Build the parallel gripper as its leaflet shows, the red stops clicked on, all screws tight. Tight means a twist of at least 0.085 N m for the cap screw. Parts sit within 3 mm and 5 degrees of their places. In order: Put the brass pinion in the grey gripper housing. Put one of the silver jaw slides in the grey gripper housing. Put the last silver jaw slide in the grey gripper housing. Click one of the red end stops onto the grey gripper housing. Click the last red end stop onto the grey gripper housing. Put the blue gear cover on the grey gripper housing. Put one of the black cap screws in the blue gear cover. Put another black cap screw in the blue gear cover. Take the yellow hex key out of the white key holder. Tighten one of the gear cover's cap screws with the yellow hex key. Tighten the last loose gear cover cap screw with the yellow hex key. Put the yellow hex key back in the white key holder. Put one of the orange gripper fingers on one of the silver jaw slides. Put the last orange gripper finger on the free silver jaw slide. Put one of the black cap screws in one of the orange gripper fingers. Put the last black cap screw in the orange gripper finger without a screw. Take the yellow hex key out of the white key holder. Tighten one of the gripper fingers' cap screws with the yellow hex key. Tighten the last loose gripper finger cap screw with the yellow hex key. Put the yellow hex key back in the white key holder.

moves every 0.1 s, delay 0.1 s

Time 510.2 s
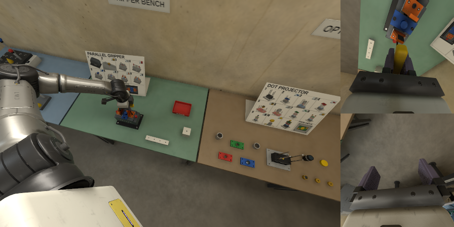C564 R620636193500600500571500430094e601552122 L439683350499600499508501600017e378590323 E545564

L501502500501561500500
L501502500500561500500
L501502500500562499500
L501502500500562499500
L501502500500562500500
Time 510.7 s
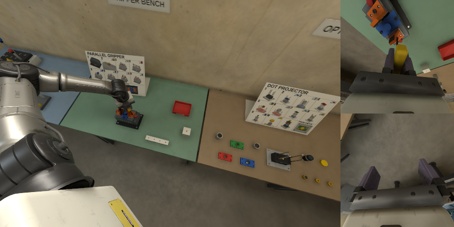C564 R620636193500600500571500430094e601552122 L440684350499600500593501536017e379589324 E545564

L501502500500561500500
L501502499500557500500
L501502499500537500500
hold
hold
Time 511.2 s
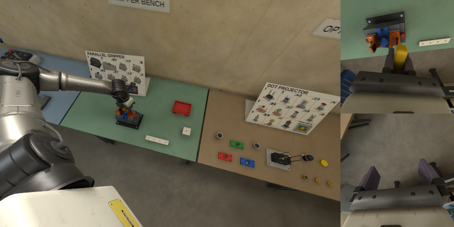C564 R620636193500600500571500430094e601552122 L440684350499600500583501445017e380589325 E545564

L500502500500500499500
hold
hold
L501498499
L500495499501496500500
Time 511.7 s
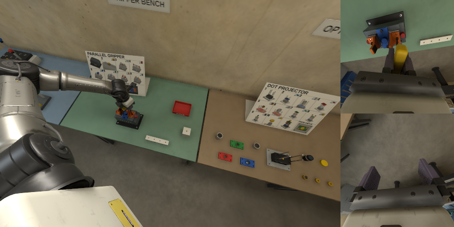C564 R620636193500600500571500430094e601552122 L440684350500600500580500441017e380588325 E545564

L500495500500475500500
L499498501500453500500
L499500501500441500500
L498500500500439500500
L498500500500439500500
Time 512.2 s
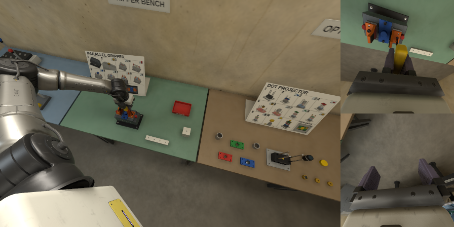C564 R620636193500600500571500430094e601552122 L440682350499600500600501494017e379587324 E545564

L499500500500439500500
L499500499500440500500
L499500499501440500500
L499500499501439500500
L500500500500439500500
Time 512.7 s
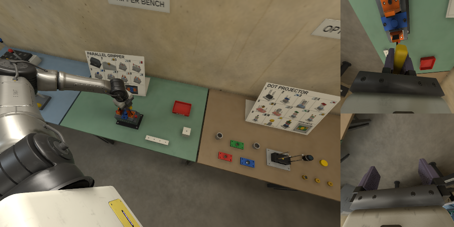C564 R620636193500600500571500430094e601552122 L439682350499600500549500587017e379588324 E545564

L500500500500439500500
L500500500500439500500
L500500499500439500500
L500500499500439500500
L501500499501439500500e497507495
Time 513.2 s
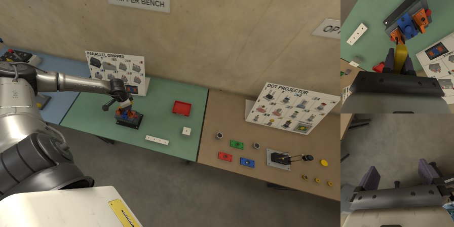C564 R620636193500600500571500430094e601552122 L439682350500600499443500582017e378589323 E545564

L501500499500439500500
L501500499500439500500
L501499501500439500500
L501500501500439500500
L500501500500439500500
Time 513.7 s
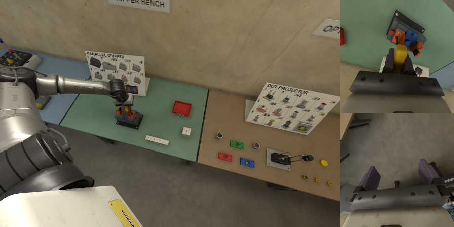C564 R620636193500600500571500430094e601552122 L439682349500600500401500484017e377592320 E545564

L500500501500439500500
L500500501500439500500
L501500501500439500500
L501500500500443500500
L500500500500464500500
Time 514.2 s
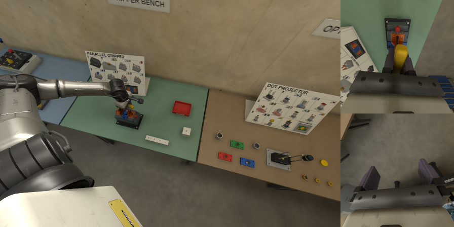C564 R620636193500600500571500430094e601552122 L439682350501600500472500404017e375597317 E545564

L500500500500487500500
L500500501500498500500
hold
hold
L500503500
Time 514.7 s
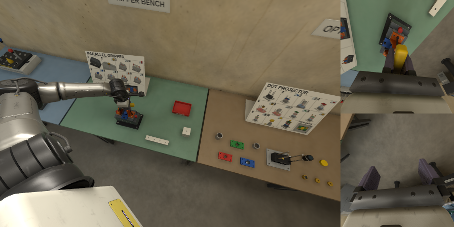C564 R620636193500600500571500430094e601552122 L439682350500600500504500400017e375599315 E545564

L500505500500504500500
L501505499500524500500
L501505498500547500500
L500505498500559500500
L500505497500562500500
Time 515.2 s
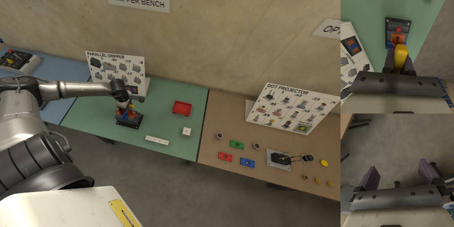C564 R620636193500600500571500430094e601552122 L440683350500600500460500408017e376598317 E545564

L499505497500562500500
L499505497500562500500
L498505498500562500500
L498505498500561501500
L498505498500561501500
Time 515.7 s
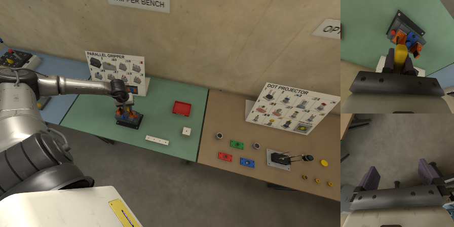C564 R620636193500600500571500430094e601552122 L440683350501600500400501497017e377593321 E545564

L498505498500562501500
L498505499500562501500
L498505499501562501500
L498505500501562500500
L498505500501561500500
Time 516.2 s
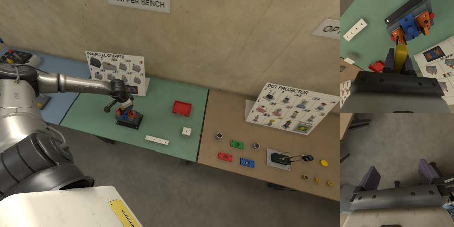C564 R620636193500600500571500430094e601552122 L440683349500600499454501589017e378590322 E545564

L499505501501553501500
L499505500501545501500
L499505500501542500500
L499505500500541500500
L500505499500541501500
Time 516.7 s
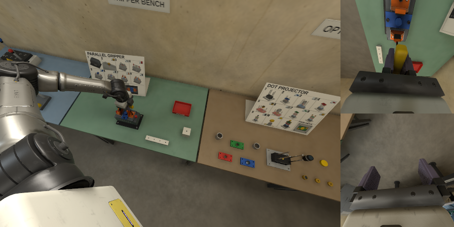C564 R620636193500600500571500430094e601552122 L440683350500600500540500592017e379589323 E545564

L501501500500540500500
L500501500500541499500
L500501500500539499500
L501501500500530500500
L501501500500520500500
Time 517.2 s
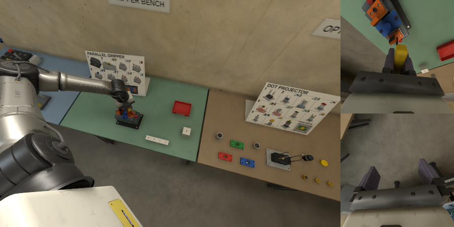C564 R620636193500600500571500430094e601552122 L440684350500600500590500544017e379589324 E545564

L500501500500515500500
L500500500500496500500
hold
hold
hold
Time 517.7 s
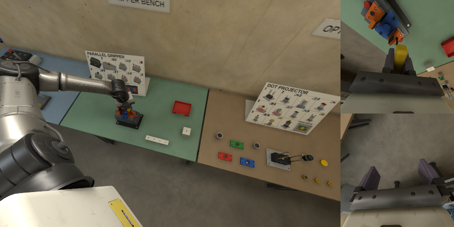C564 R620636193500600500571500430094e601552122 L440684350500600500593500538017e379589324 E545564

hold
L500498500
L500496500
L500495500
L500495500
L500492500
L502490499500499500500
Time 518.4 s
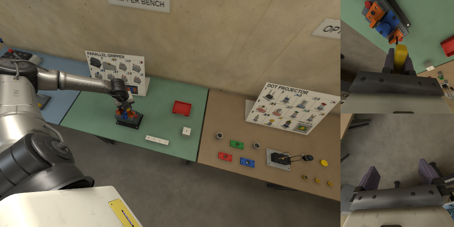C564 R620636193500600500571500430094e601552122 L440682350500600500592500538017e379587324 E545564

L509493498500497500500
L518497495500495500500
L532500492500491500500
L543500489500487500500
L553500486500484500500
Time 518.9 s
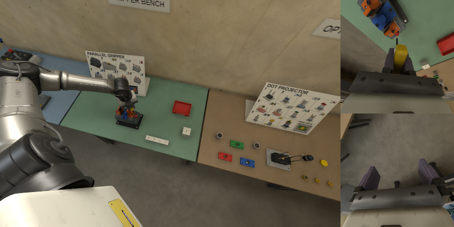C564 R620636193500600500571500430094e601552122 L447679348500600500589500545017e381591325 E545564

L557500485500483500500
L559501484500483500500
L559502485500483500500
L560505485500483499500
L560510484501483499500
